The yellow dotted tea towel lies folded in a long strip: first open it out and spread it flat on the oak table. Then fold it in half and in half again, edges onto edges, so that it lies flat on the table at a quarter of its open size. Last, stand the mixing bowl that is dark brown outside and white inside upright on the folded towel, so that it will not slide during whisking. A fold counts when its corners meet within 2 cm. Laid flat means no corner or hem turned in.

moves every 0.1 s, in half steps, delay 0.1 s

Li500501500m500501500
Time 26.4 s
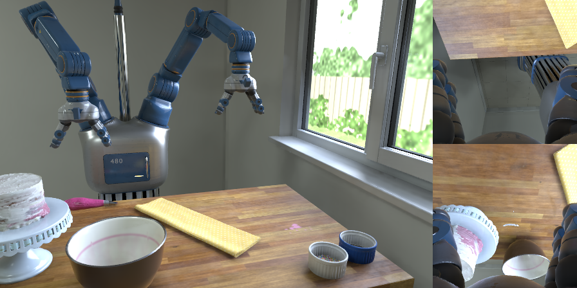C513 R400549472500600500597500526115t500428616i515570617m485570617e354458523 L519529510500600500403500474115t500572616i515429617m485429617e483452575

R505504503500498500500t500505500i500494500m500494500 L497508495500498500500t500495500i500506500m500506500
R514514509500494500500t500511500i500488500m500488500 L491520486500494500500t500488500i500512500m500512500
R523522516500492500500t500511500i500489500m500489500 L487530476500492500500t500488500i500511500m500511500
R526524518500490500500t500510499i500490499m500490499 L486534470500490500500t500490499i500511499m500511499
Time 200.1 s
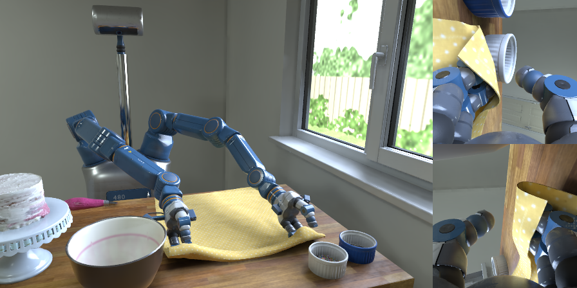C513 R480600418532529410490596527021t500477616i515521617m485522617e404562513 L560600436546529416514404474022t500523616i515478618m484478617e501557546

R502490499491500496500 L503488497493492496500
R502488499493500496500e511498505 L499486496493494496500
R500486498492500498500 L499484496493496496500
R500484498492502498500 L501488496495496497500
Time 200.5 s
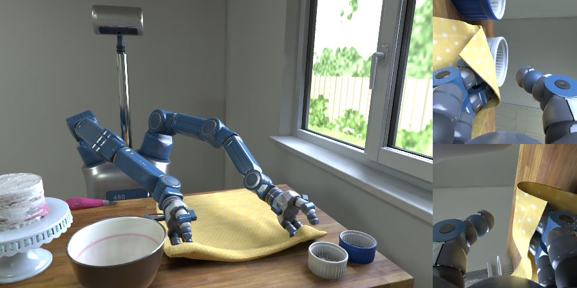C513 R480598418534522408493598520021t500477616i515521617m485522617e404562514 L560597435551523417512403481022t500523616i515478618m484478617e499557544

R500490498 L500490498497498497500
R500494500
hold
L500498500
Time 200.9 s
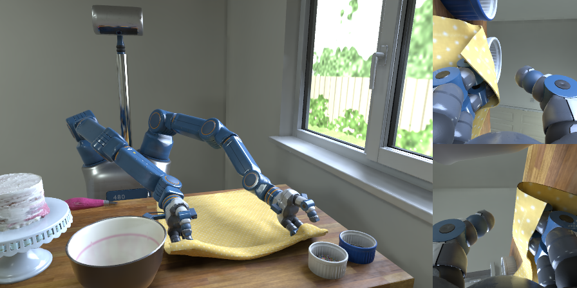C513 R480596417533518407494598517021t500477616i515521617m485522617e405562514 L560596434553520418511402483022t500523616i515478618m484478617e498558544

hold
hold
hold
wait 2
R500504502502498500500 L500504502502498500500
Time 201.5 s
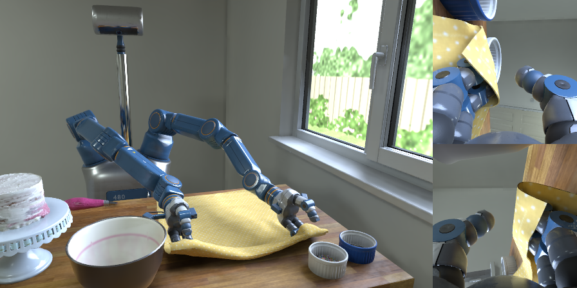C513 R480596417533518407494598517021t500477616i515521617m485522617e405562514 L560595434553520418511402484022t500523616i515478618m484478617e498558543

R500508502504498501500e502496500 L500508502503498503500
R500510502506498501500e506496501 L498512501505498505500
R501512502508498502500e505498503 L500516502509496506500
R499516504509498504500 L500518502511496507500
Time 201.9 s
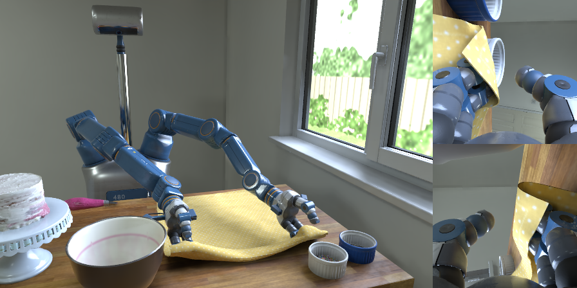C513 R480597417534521408493598520021t500477616i515521617m485522617e405561515 L560597434554523419513403481022t500523616i515478618m484478617e497558543

R499518504509498504500 L498518501511496507500
R499520504511498505500 L497520503511496507500
R498520508515498506500 L499520506513498507500
R498516510517498506500 L496516509514500509500
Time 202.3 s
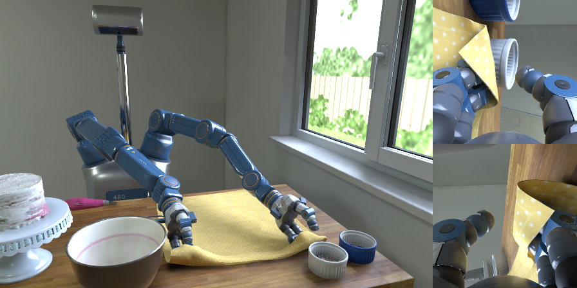C513 R480601418535529411490596527021t500477616i515521617m485522617e406562515 L560602434555532422518405474022t500523616i515478618m484478617e494558539

R498512510517498506500 L493510511512502509500
R494512515519500508500 L494508519512504509500
R495510521519502508500 L494510527514506509500
R492508533517502506500 L489508537514510509500
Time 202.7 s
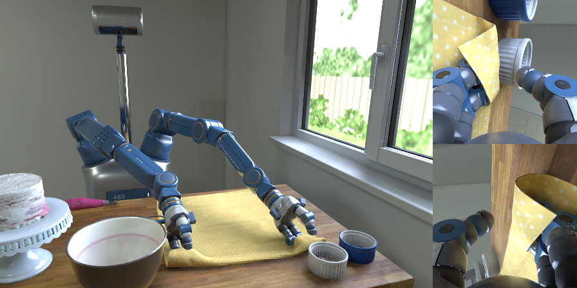C513 R480605420534542416485591539021t500477616i515521617m485521617e405559514 L559605437551543425524409465022t500523616i515478617m484479617e492554538

R489506540515504506500i500501500 L484506541513514507500
R487500540511504505500 L482500541511514507500m501499501
R489496539509504504500 L485496538509514506500
R488490532507504504500 L488490532507512504500
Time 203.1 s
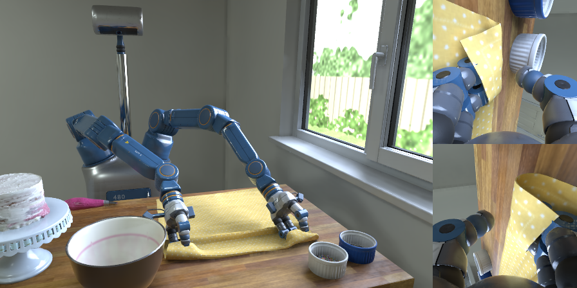C513 R478606428530552420482585549021t500477616i515521617m485521617e401550512 L556606445542552426526415454021t500523616i515479617m485479617e498542545

R493488529508504502500 L491488529507510504500
R494488525508502502500 L492488525507508504500
R495490519508502502500 L495490521505506503500
R496492509 L497494512
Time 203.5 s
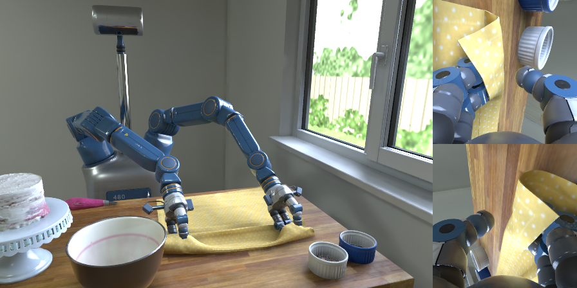C513 R476604435527557423482582554022t500477616i515522617m485522617e399543511 L554604451535558426524418448022t500523616i515478618m485478618e501535551

R499498504 L501496504500502500500
hold
hold
hold
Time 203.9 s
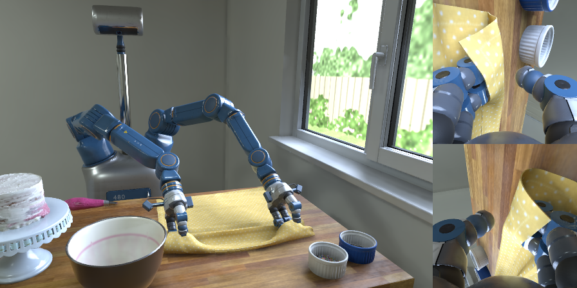C513 R476603436526559424482581556022t500477616i515522617m485522617e398542511 L554603453533559426524419446022t500523616i515478618m485478618e502534552

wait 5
R501494496 L501492496
R502488490 L502484490
R506484485498500500500 L506480485500498500500
R506484481496500499500 L506480481498496500500
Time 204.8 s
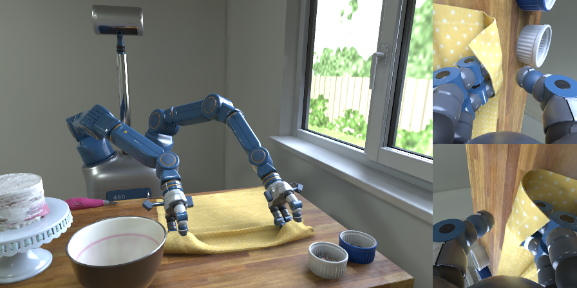C513 R476602435526559424482581556022t500477616i515522617m485522617e398542511 L554601452533559426524419446022t500523616i515478618m485478618e501534551

R508486473494498499500 L510482474495494497500
R508488467492498498500 L512488466491492496500
R510494465489498495500 L511496461489488493500
R510500465487498495500 L511500463489486493500
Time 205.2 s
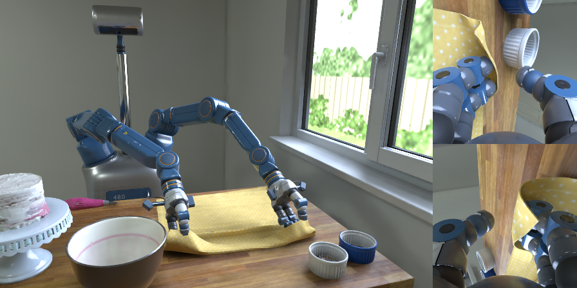C513 R477599429527556422482583553022t500477616i515522617m485522617e401546512 L556598446537555425525417450022t500523616i515478618m485478618e497537546

R507504469487498495500 L510502467489488493500
R506504473487496495500 L511506472489488493500
R507504479489496495500 L507508477491490494500
R504504482490498498500 L504506482493492496500
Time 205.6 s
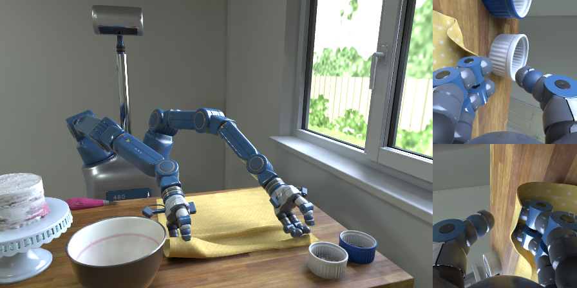C513 R479600422531547417484588544022t500477616i515522617m485522617e404554514 L558599438546548425525412459022t500523616i515478618m485478618e492546539

R502502490492500498500 L500502490
hold
hold
L500498500
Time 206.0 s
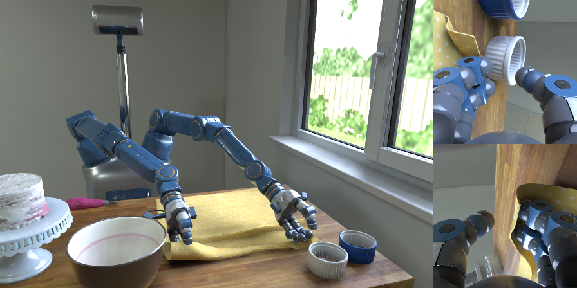C513 R480601419532542415485591540022t500477616i515522617m485522617e406558515 L559600436550544425525410463022t500523616i515478618m485478618e490551536

hold
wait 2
R500498502
hold
hold
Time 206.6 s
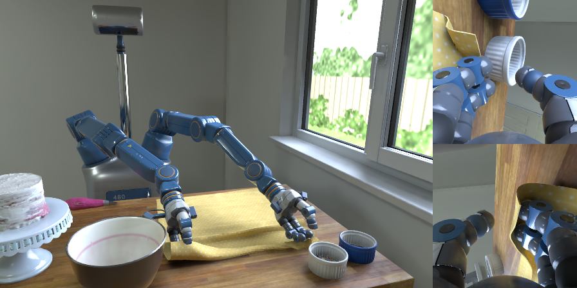C513 R480600419532542415485591540022t500477616i515522617m485522617e406558515 L559600436550544425525410463022t500523616i515478618m485478618e489552536

hold
hold
hold
L494484515504502501500t500506500i500495500m500495500
L489468528508506502500t500511500i500489500m500490500
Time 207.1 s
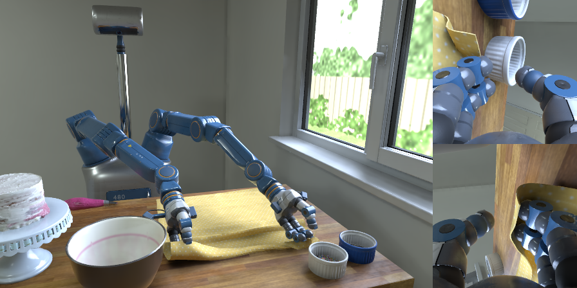C513 R480600419532542415485591540022t500477616i515522617m485522617e406558515 L559600436550544425525410463022t500523616i515478618m485478618e489552536

L480456541514512503500t500516500i500484500m500485500
L472462549518514504500t500518500i500482500m500482500
L466470556522516501500t500519500i500481500m500480500
L463480561527520500500t500519500i500480500m500480500
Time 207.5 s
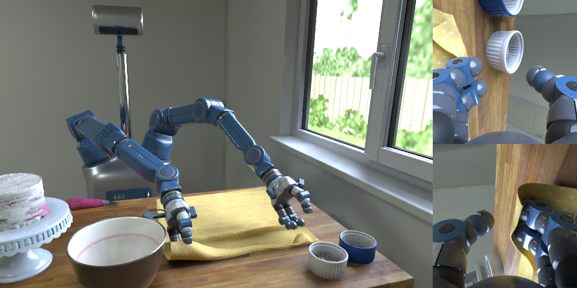C513 R480600419532542415485591540022t500477616i515522617m485522617e406558515 L555592443543552426523415454049t500537616i515465618m485465618e492533543

L460486567529522499500t500519499i500480499m500480499
L459490569531522497500t500514499i500485499
L458492566531522497500
L456492564531524497500t500504500
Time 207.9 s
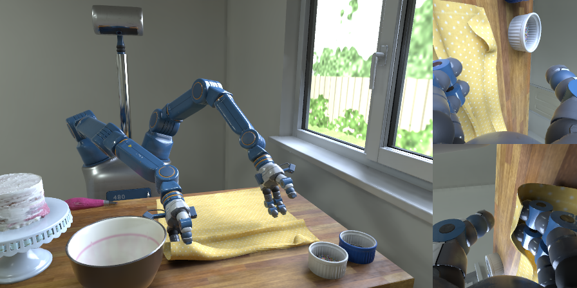C513 R480600419532542415485591540022t500477616i515522617m485522617e406558515 L546589457533566433513426434092t500558616i515444618m485444618e490516550

L459496562530524495500
L460498558528526494500
L460502550526528494500
L460504546524530493500
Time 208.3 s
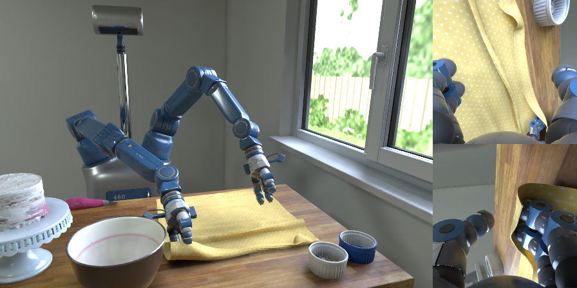C513 R480600419532542415485591540022t500477616i515522617m485522617e406558515 L537588470525578443497442419099t500562616i515440617m485440617e485506555

L461506544524530493500
L459504544524530493500
L459504544522528493500
L459504544522528493500
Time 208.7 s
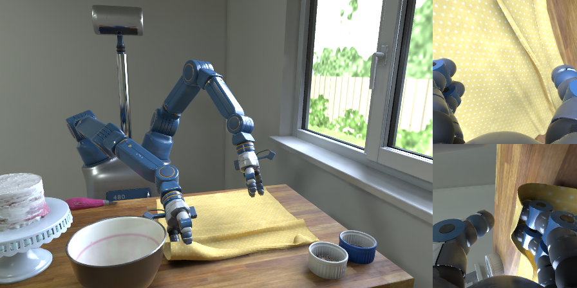C513 R480600419532542415485591540022t500477616i515522617m485522617e406558515 L528589480518586453475457413100t500562616i515440617m485440617e481500559

L461504544524530493500e488482516
L459506544524530495500
L461506544522528495500
L461506542522530495500
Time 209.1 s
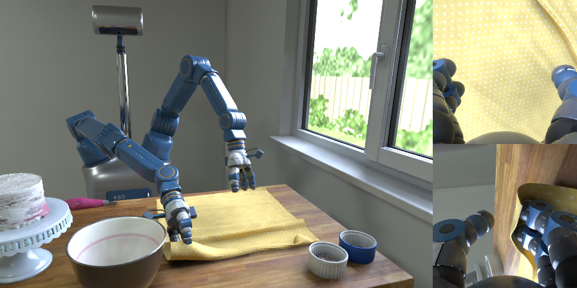C513 R480600419532542415485591540022t500477616i515522617m485522617e406558515 L519590489513593465454474415100t500562616i515440617m485440617e478496562

L462506540520532494500
L462510540519532496500
L464514539518532500500
L467516535516534502500
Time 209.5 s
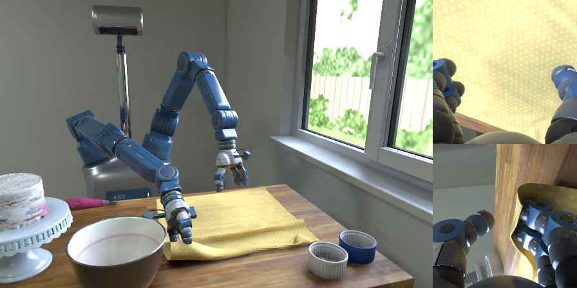C513 R480600419532542415485591540022t500477616i515522617m485522617e406558515 L511592498510597476434488425100t500562616i515440617m485440617e475492565

L469516536516534502500
L467516535516534500500
L467516535514534501500
L469516534514532501500
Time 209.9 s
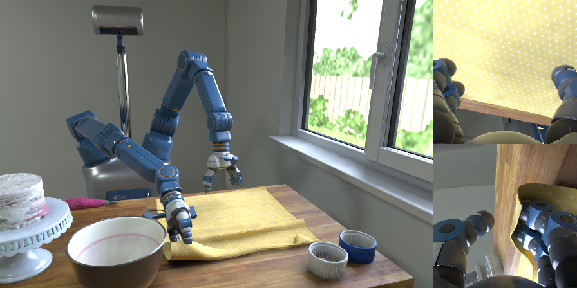C513 R480600419532542415485591540022t500477616i515522617m485522617e406558515 L504596506505599487417496444100t500562616i515440617m485440617e475491566

L472516532514530501500
L470518532512528501500
L472524531510524500500
L475530529508518500500
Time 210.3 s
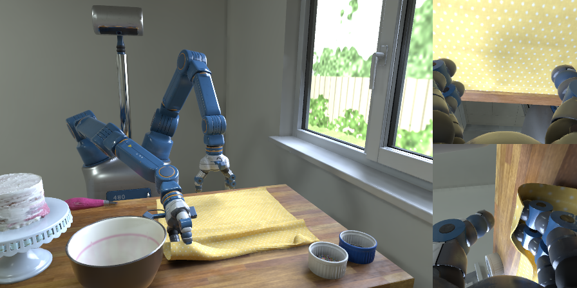C513 R480600419532542415485591540022t500477616i515522617m485522617e406558515 L497599513502600496407500464100t500562616i515440617m485440617e475491567

L478534526506512501500
L483530521504506501500
L491516512502502500500
hold
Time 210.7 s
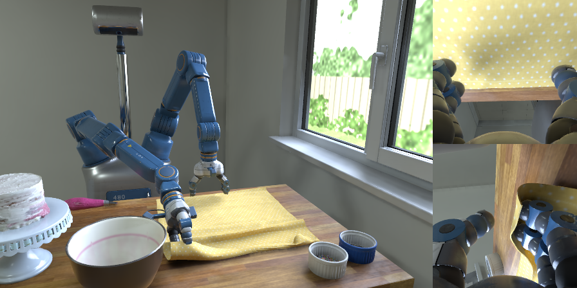C513 R480600419532542415485591540022t500477616i515522617m485522617e406558515 L493606519501600500403501474100t500562616i515440617m485440617e475492564

hold
hold
L500500500
Rt500505500i500495500m500495500 L500506500
R500502502 L500514502
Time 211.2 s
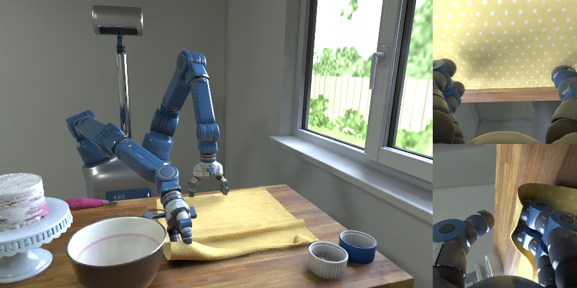C513 R480600419532542415485591540022t500477616i515522617m485522617e406558515 L492607519501600501403501474100t500562616i515440617m485440617e475492564

R500504502t500505500i500495500m500495500 L500518502
R500504502t500505500i500494500m500494500 L500516500
R500504502t500505500i500494500m500494501 L500510500
R499504504t500505500i500493502m500493502
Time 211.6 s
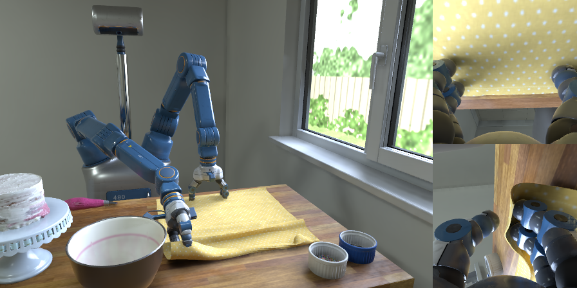C513 R480601420532542415485591540010t500483616i515516618m485516618e406558515 L492610519501600501403501474100t500562616i515440617m485440617e475494562

R500504502t500505500i500493502m500492501
R498504500t500505500i500493500m500492499 Lm499499500
Rt500505500i500493498
R500500502t500506500m500495498
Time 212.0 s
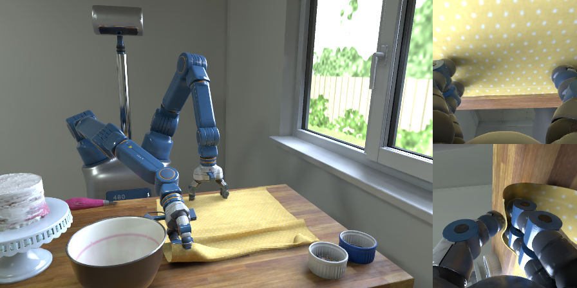C513 R480602420532542415485591540000t500489616i515510620m485509620e406558515 L492610519501600500403501474100t500562616i515440617m485440617e475494562

Rt500506500 L499504504
Ri500498499 L496504509
Rt500503499 L492504515i500500501
Rt500501498 L491504521500498498500t500499500
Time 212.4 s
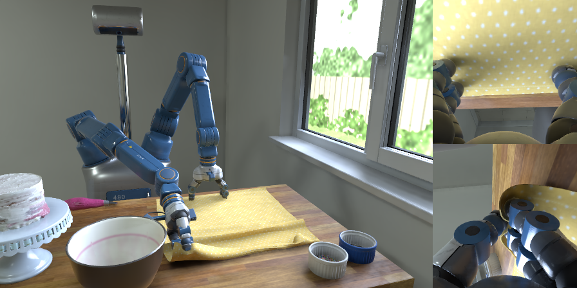C513 R480602420532542415485591540000t500493618i516508620m485510620e406558515 L492610520501600500403501474100t500562616i515439617m485439617e475494562

Ri499499500m501500500 L488504526
Rt500506497m500498499 L485504529502498500500
Rt500509496i499498499m500496498 L487504530502496500500
Ri499497498 L487504528
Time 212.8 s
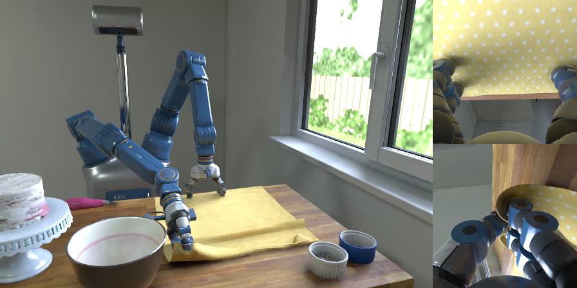C513 R480602420532542415485591540000t500493617i516509620m484510620e406558515 L489610525501600500404501473100t500562616i516438618m485439617e474492565

L488504524
L492504519i499502500
L494504515m500500501
hold
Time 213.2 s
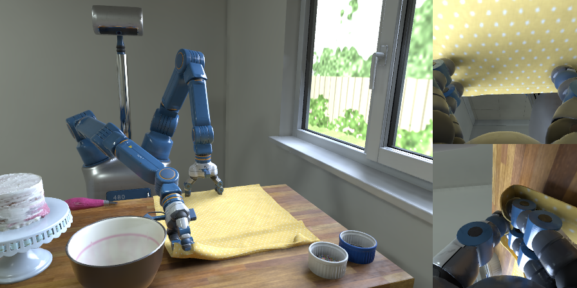C513 R480602420532542415485591540000t500495616i516510620m484511621e406558515 L487610529501600500404501472100t500562616i516439618m485439617e473490567

hold
hold
Li499501500
L499504504500498500500
Lm499501500
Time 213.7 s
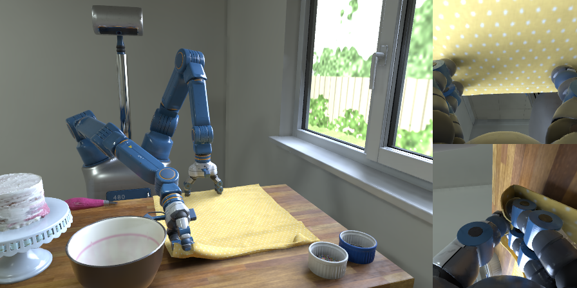C513 R480602420532542415485591540000t500495616i516510620m484511621e406558515 L487610529501600500404501471100t500562616i515440617m485439618e473490567

hold
Lm499501499
Lt500500501
Lm499501500
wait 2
Lm500501500
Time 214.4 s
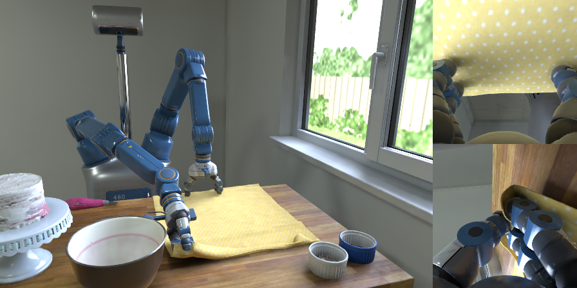C513 R480602420532542415485591540000t500495616i516510620m484511621e406558515 L487610529501600500404501471100t500562616i515440617m484439617e473490567

hold
Lt500500499
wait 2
Lm500500501
Li500500499
Lm501500500
hold
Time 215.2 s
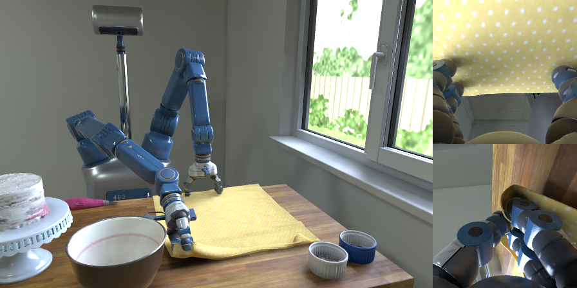C513 R480602420532542415485591540000t500495616i516510620m484511621e406558515 L487610529501600500404501471100t500562615i515440617m485439618e473490567

Li500499501
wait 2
R500498500t500502498i499497499m501496498 Lt500500501m500501500
R500496498t500492501i499504499m501503499
Rt500485501i499510498m501508498
R502496499t500483500i499509497m501510498
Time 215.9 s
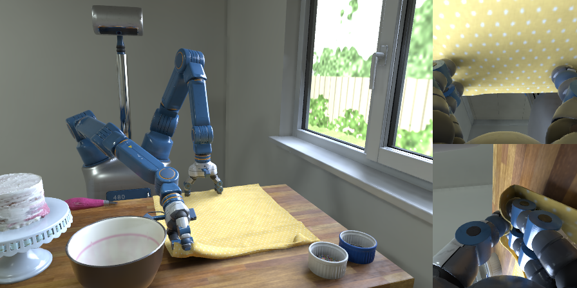C513 R480602420532542415485591540000t500494616i516510620m484511620e406558515 L487610529501600500404501470100t500562616i515439618m485440617e473490567

R502496499498500500500t500486500i500511499m500513500 Li500500499
R501498502495500497500t500492499i500507500m500507499
R501498502493500496500
R500492498492500498500 Lm499500500
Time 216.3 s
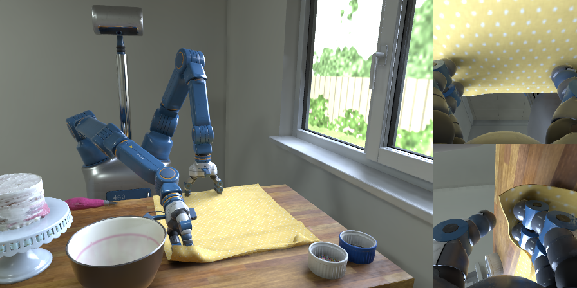C513 R480602420533541415486591538019t500478617i515519617m485520618e406558515 L487610529501600500404501471100t500562616i515440617m485440617e473490567

R502490499490500498500i500501500
R503490497491500496500e495504497
R501492496491498496500
R501492496489498495500
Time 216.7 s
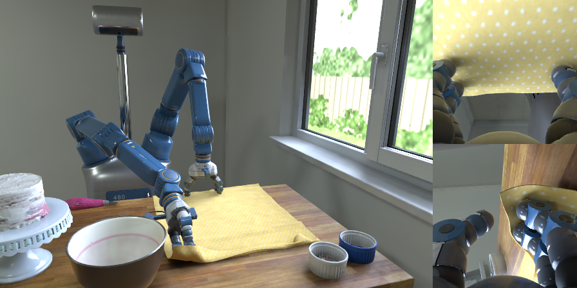C513 R480600419534534412488594532022t500477616i515521618m485521617e406558515 L487610529501600500404501471100t500562616i515440617m485440617e473490567

R501490494487498495500 Lm500500501
R503494495489498495500
R501490494489500495500 Lt500500499
R503486497489500495500
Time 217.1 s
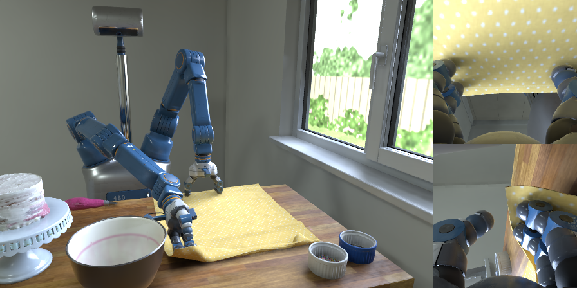C513 R481598418536525410491597524022t500477616i515521618m485521617e405559514 L487610529501600500404501471100t500562616i515440617m485439617e473490568

R502488499490502498500
R502488499492502498500
R502488499493502496500
R500488498493502496500 Lm499500500
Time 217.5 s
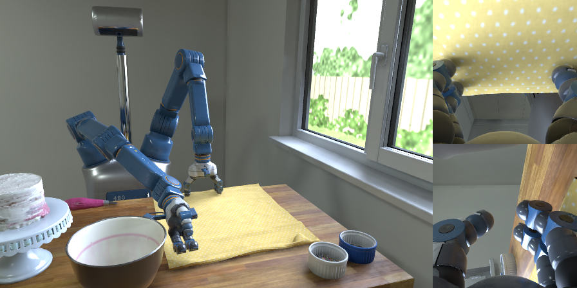C513 R481596418536518408494598517022t500477616i515521618m485521617e406561515 L487610529501600500404501471100t500562615i515440617m485439618e473490567

R500494498 Lt500500501
Re507500506
hold
Lm500501500
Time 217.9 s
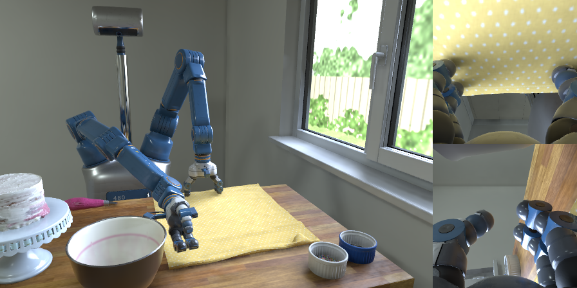C513 R481594417535515408496599514022t500477616i515521618m485521617e407561516 L487610529501600500404501471100t500562616i515440617m485439618e473490567

hold
R500498500
R499498506 L500498500
R495494521 L503482497500502498500
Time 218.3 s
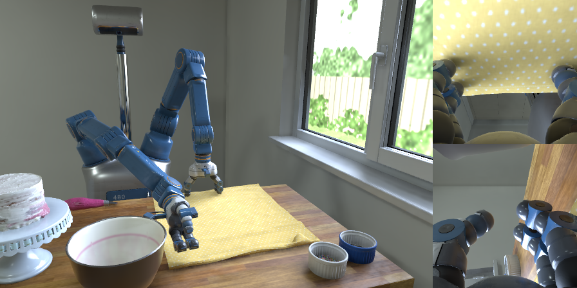C513 R481594417535515407496599514022t500477616i515521618m485521617e408561516 L487610529501600500404501471100t500562616i515440617m485439617e473490567

R489492539501498502500 L508466492499504498500
R486488552503496503500 L516452485497508495500
R482488561505496503500 L526448477494512492500
R482492561509494504500 L537452465490516489500
